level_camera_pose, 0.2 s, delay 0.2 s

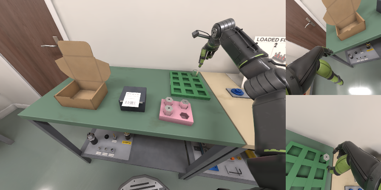R 373 253 602, 0 100 0, 40 0 92, 32, tips 15 14 124, 15 79 125, 6 44 74, -10 40 66, -21 39 60. L -454 229 116, 0 100 0, 13 0 -99, 96, tips 15 12 123, 21 -106 124, 4 -106 125, -13 -107 122, -28 -104 102. Base. Head -8 41. Camera 1233, 0 66 75, 100 0 0
R593563401500600500540500592032t500500500i500500500m500500500r500500500l500500500 L387557279500600500513500401096t500500500i500500500m500500500r500500500l500500500 B500500500 E500500

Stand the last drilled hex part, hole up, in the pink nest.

R595570404500600500547500588032l500500499 L386557279
